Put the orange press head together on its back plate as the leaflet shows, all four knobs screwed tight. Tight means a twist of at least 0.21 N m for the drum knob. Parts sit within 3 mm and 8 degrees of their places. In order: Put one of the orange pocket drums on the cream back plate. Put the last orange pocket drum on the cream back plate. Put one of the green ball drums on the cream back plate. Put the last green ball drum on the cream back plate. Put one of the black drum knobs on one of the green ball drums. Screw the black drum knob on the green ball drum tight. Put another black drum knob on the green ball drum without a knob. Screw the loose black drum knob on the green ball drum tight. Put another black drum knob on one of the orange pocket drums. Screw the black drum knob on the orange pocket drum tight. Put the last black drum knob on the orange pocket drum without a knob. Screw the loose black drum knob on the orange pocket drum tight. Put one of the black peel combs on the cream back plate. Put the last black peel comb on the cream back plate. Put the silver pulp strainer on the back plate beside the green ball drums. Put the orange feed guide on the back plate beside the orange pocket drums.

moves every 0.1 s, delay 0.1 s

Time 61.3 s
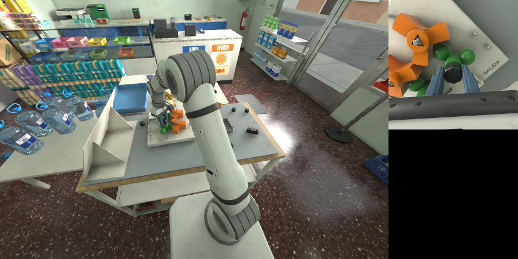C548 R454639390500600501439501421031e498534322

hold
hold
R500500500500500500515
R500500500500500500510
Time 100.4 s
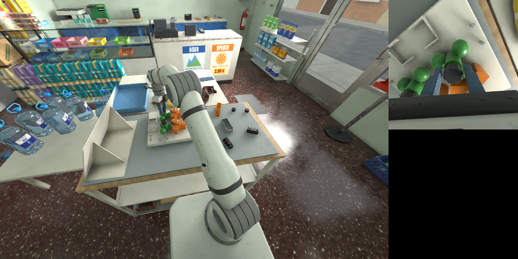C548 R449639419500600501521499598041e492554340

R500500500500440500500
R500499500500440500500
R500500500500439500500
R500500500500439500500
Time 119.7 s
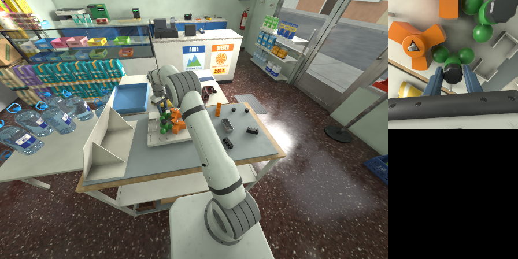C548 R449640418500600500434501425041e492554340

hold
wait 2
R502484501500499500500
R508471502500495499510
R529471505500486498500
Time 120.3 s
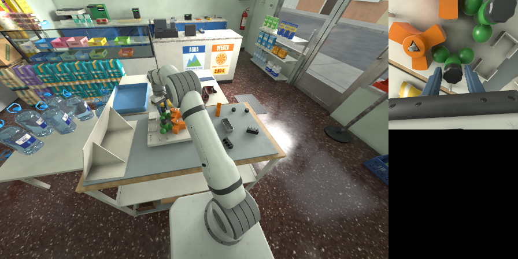C548 R449638418501600500434501425041e492553340

R550482510499476498500
R562490513498468497500
R563494513498463496500
R559496512498461495500
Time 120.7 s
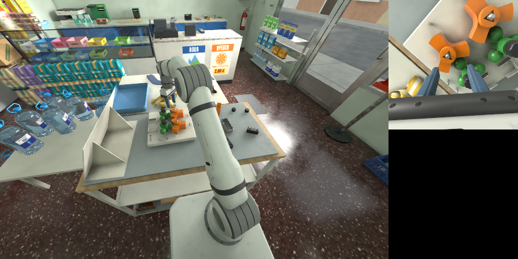C548 R467630422504600500461501408051e500548339

R556498512497460495500
R554500511496460496500
R551500511496460496500
R549500510495460495500
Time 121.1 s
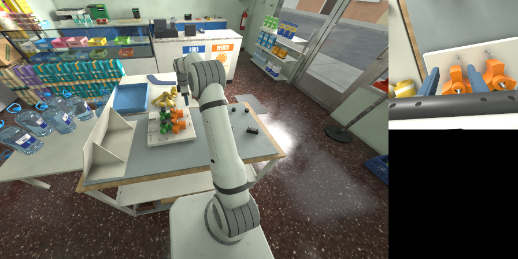C548 R491629427510599500518498402051e510546341

R548500510494460495500
R547501510494460495500
R547502509493460496500
R546502509492460495500
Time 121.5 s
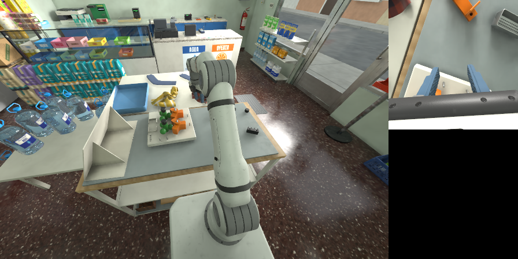C548 R512629431517599500569488428051e518546343

R545503510492461495500
R545504509491461495500
R545503509490461496500
R546504509490461496500
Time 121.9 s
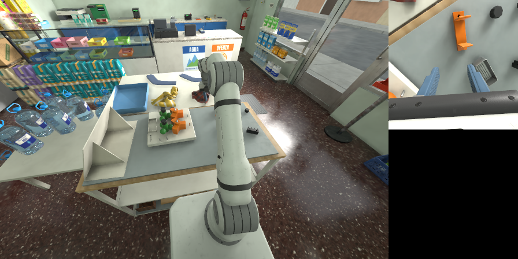C548 R531630435524597500595476479051e525548346

R547506509490461495500
R547506509489461495500
R548506509488462495500
R550508510487462496500
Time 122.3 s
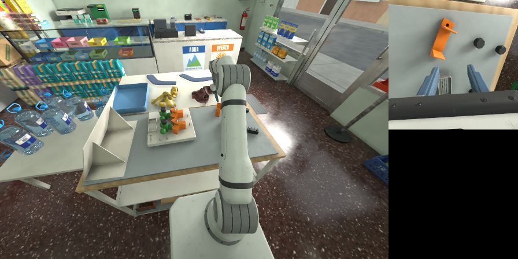C548 R551632439530595500588472538051e532552349

R552510510486462496500
R554513510486462495500
R556516510486463495500
R557520510486465496500
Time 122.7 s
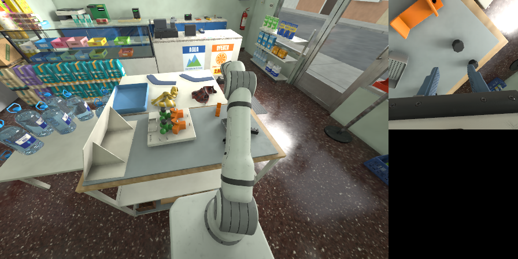C548 R573637443536593499552480583051e541560354

R555525509487468496500
R544528507490475497500
R530526504493483498500
R516516501496491498500
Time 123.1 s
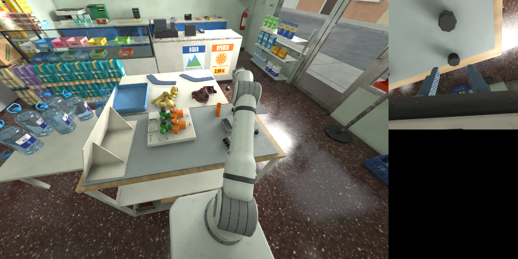C548 R595647446541591499510496599051e551572358

hold
hold
R499499500
R500501500500500502500
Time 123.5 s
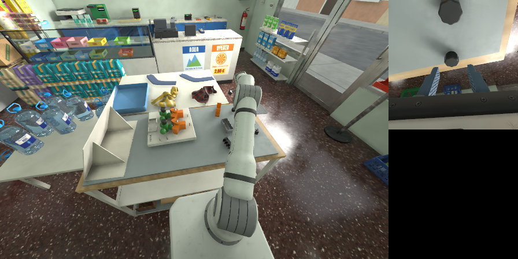C548 R600651447543590499502500600051e553575360

R504504499501501509500
R509508498502503516500
R511510498502504521500
R507511499501504522500
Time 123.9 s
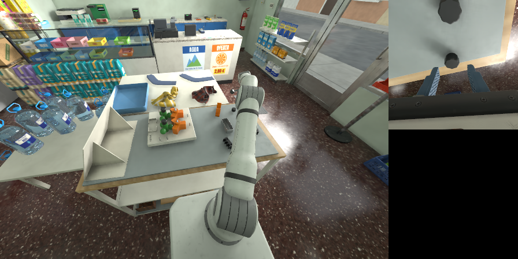C548 R601653446532595500504499600051e557577359

R504513500501504520500
R503517499501503517500
R502521499500502510500
R501522500500501504500
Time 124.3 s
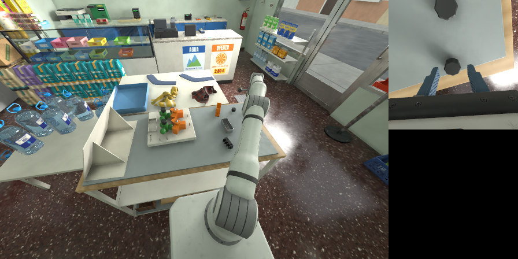C548 R603658446504600500509499600051e567589360

R499514500
R500505500
hold
hold
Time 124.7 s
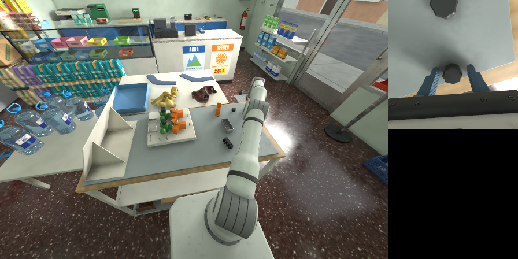C548 R604664446500600500510500599051e568593361

hold
hold
R500499500500500500466
hold
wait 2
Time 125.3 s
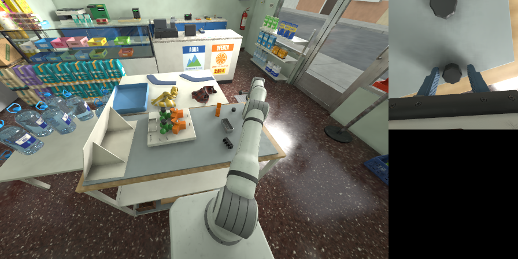C548 R604665446500600500510500599049e568594361

hold
hold
hold
hold
R498490499500499500500
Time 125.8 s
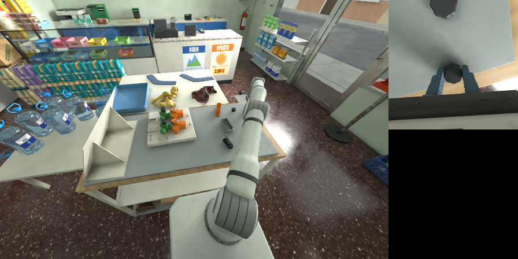C548 R604664446500600500510500599031e568594361

R495473498500497500500
R485458496500494500500
R470453494500490500500
R456458492500486500500
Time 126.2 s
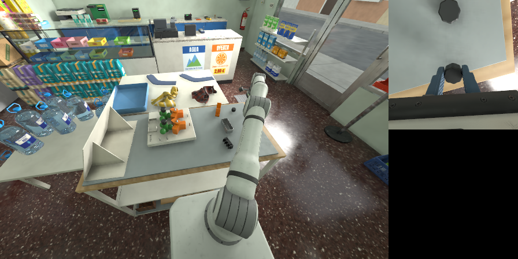C548 R601655445500600500506500600031e566586359

R448466490500484500500
R444473489500483500500
R441478489500482500500
R439482489499480500500
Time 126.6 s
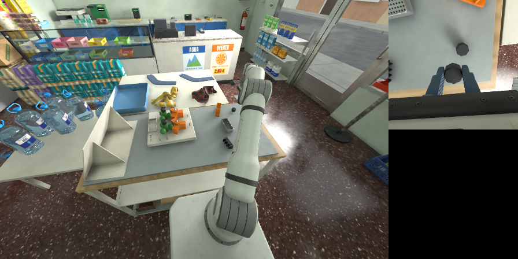C548 R580640442501600501483499599031e555564353

R439485489499479500500
R439487489500479501500
R439488488500478501500
R438490488500478500500
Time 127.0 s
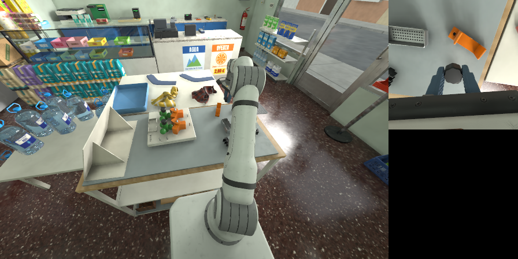C548 R554634437501600501455500589031e541551348

R438492489500478500500
R438494489500478501500
R438495488500478501500
R438497488500479500500
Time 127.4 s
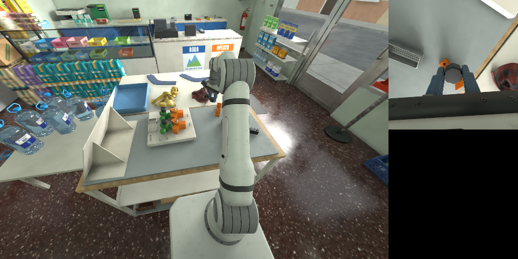C548 R528630433501600501428500570031e529545343

R437498489500480500500
R437499489499481500500
R438500489500482501500
R438502488500483501500
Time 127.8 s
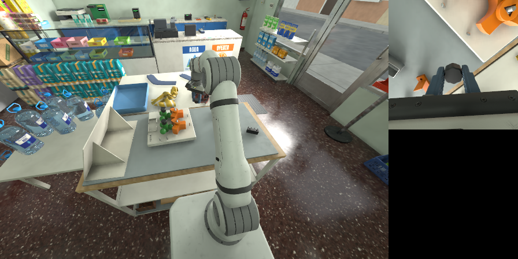C548 R501629428501600501411501546031e517543340

R438504488500485500500
R444508490500488500500
R456512492500491501500
R473510495500494501500
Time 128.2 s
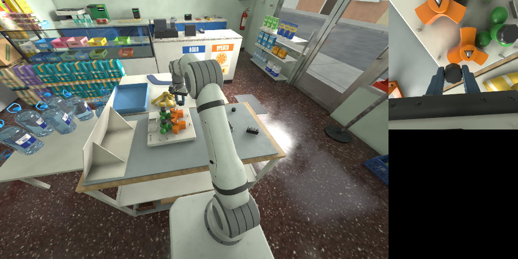C548 R476631424501600501403501525031e506546339

R488505498
hold
hold
hold
